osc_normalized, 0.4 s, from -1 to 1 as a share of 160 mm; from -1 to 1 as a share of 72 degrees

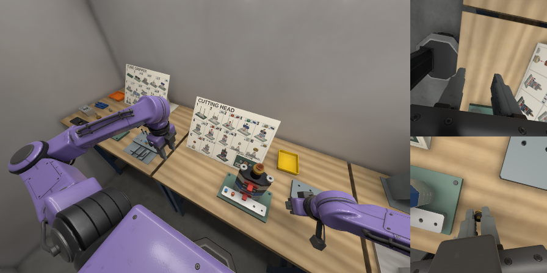R 420 -171 88, 30 13 -95, 42 -91 1, 12. L 335 334 200, 0 0 -100, 100 0 0, 42. Base. Camera 119 38 651, 59 33 -73, 49 -87 0

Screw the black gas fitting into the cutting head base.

[-0.210, 0.536, -0.057, 0.000, 0.000, 0.000, 0.99, 0.000, 0.000, 0.000, 0.000, 0.000, 0.000, 0.11, 0.000, 0.000, 0.000]
